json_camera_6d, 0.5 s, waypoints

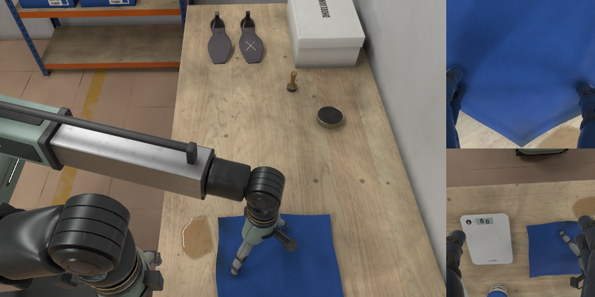R -116 230 551, 3 62 79, 1 -79 62, 126, tips 0 -75 146, 12 74 147, -12 74 147. L 79 219 854, 3 61 79, -71 57 -42, 126, tips 0 75 145, 12 -74 147, -12 -74 147. Camera 829, -3 -62 -79
{"right": {"position": [-0.116, 0.230, 0.551], "rotation": [-1.000, 0.010, 0.028, 0.009, -0.788, 0.615], "gripper": 0.126, "thumb": [0.000, -0.075, 0.146], "index": [0.012, 0.074, 0.147], "middle": [-0.012, 0.074, 0.147]}, "left": {"position": [0.079, 0.219, 0.854], "rotation": [0.703, 0.549, -0.452, -0.711, 0.566, -0.417], "gripper": 0.126, "thumb": [0.000, 0.075, 0.145], "index": [0.012, -0.074, 0.147], "middle": [-0.012, -0.074, 0.147]}}

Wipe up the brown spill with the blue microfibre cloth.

{"right": {"position": [-0.116, 0.230, 0.551], "rotation": [-1.000, 0.009, 0.028, 0.010, -0.788, 0.616], "gripper": 0.126, "thumb": [0.000, -0.075, 0.146], "index": [0.012, 0.074, 0.147], "middle": [-0.012, 0.074, 0.147]}, "left": {"position": [0.079, 0.221, 0.856], "rotation": [0.704, 0.549, -0.451, -0.710, 0.567, -0.418], "gripper": 0.126, "thumb": [0.000, 0.075, 0.145], "index": [0.012, -0.074, 0.147], "middle": [-0.012, -0.074, 0.147]}}
